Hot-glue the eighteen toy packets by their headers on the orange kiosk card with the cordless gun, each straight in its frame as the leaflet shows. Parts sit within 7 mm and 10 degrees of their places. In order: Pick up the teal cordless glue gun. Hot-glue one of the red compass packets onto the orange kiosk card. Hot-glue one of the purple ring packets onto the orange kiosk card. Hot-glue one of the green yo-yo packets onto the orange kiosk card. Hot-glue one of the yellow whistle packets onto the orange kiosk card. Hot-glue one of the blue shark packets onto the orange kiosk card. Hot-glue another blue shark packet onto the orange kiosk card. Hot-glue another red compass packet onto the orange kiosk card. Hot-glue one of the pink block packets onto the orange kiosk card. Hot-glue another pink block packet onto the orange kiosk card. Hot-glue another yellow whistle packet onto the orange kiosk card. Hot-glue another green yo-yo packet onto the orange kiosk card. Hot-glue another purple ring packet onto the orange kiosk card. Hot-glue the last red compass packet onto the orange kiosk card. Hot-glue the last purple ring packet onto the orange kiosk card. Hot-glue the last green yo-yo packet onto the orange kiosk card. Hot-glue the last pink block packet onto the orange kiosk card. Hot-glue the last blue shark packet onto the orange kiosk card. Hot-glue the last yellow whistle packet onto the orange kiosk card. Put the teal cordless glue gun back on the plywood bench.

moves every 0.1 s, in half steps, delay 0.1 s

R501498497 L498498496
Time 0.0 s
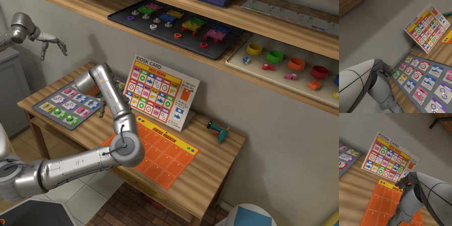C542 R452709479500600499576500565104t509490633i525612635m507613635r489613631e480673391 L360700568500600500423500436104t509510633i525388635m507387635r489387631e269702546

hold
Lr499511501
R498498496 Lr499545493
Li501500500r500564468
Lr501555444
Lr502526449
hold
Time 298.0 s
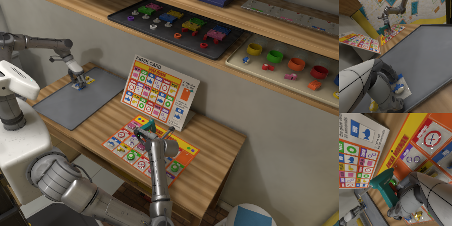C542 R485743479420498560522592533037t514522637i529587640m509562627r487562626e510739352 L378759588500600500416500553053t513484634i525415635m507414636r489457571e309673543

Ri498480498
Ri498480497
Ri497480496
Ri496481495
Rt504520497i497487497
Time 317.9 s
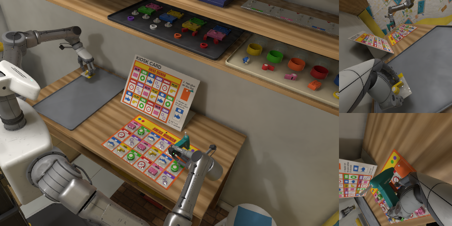C542 R529736448419499558522592533045t514522637i529605637m509562627r488563626e512724336 L392744599500600500413500550041t514478634i526421636m507421635r489454560e320674548

R569492427500498500500 L564498400501478497500t501485497e471470483
R570500426 L566500400501478497500t501485497
R571498428 L569500400499476498500t501485497
R570498429 L569500402499476498500t501485497
R567498433 L571498406499476498500t501485497i499507499
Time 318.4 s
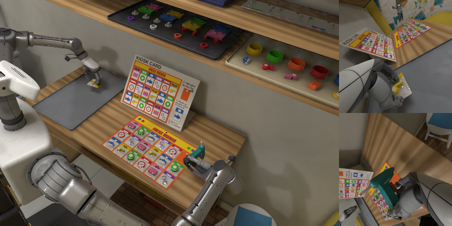C542 R546733430419499558522592533045t514522637i529605637m509562627r488563626e513718333 L408744575500600501405499532041t514479634i526421635m507421635r489454560e313668543

R557498444 L572498408499478498500t501485497
R544498458 L575500404501478497500t501485497
R522498478 L575500404501476497500t501485497
L575500404500476496500t501485497i499508499e549520522
L576500410500476496500t501485497
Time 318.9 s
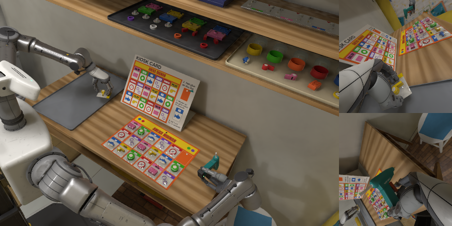C542 R559733418418499558522592533045t514522637i529605637m509562627r488563626e516715336 L426744551499600501401499512041t514478634i526421635m507421635r489454560e318669546

L577500412501476497500t501485497
L579498413499476498500t501485497
L581498412499476498500t501485497
L582496414501476497500t501485497
L581498417501476497500t501485497e622540515
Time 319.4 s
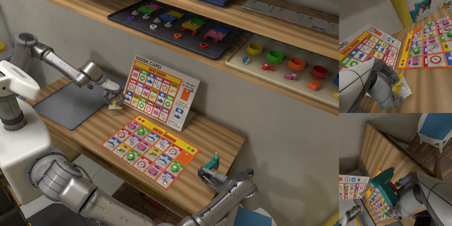C542 R559733418418499558522592533045t514522637i529605637m509562627r488563626e516715336 L447744529500600500400500490041t514478634i525421635m507421635r489454560e337678552

L584496417501476497500t501485497
L585496419500476500500t501485497
L586500421500476500500t500485497
L587498420502476499500t500485497e645524472
L586500421502476499500t500485497e643516459
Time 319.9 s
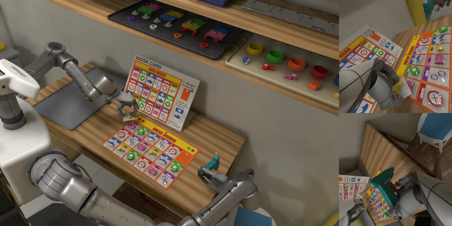C542 R559733418418499558522592533045t514522637i529605637m509562627r488564626e516714336 L468744508500600500405500469041t514478634i525421636m507421635r489454560e370688552

R497496499 L586500423502476499500t500485497e636516449
L589496428499476498500t500485497e630512439
L590498430499476498500t500485497e622510432
L591498432502476499500t500485497e616506424
L590498430502476499500t500485497e610506416
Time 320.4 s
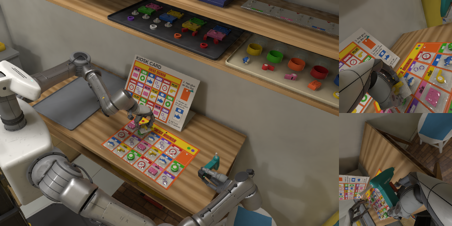C542 R559733418418499558522592533045t514522637i529605637m509562627r488564626e516715336 L491744488500600500414500449041t514478634i525421636m507421635r489454560e404691538

L591500432501476497500t500485497e603506408
L592500433501476497500t500485497e597506399
L595498436501476497500t500485497e591500391
L596496438499476498500t500485497
L598496442501476497500t500485497
